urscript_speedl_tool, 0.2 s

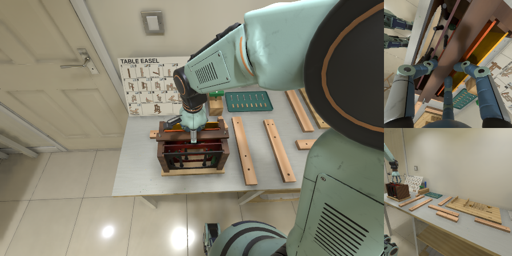R 4 525 323, 1 100 1, -3 -1 100, 33, tips 0 -31 147, 17 11 146, -19 12 145. Base. Camera 742, 0 84 55, 100 0 0

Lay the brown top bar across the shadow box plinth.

speedl(in_tool([0.000, 0.000, 0.000, 0.00, 0.00, 0.00]), a=5)
rq_move(196)
set_thumb([0.000, -0.065, 0.019])
set_index([0.004, 0.041, 0.008])
set_middle([0.000, 0.031, 0.007])
set_base([0.000, 0.000, 0.00])
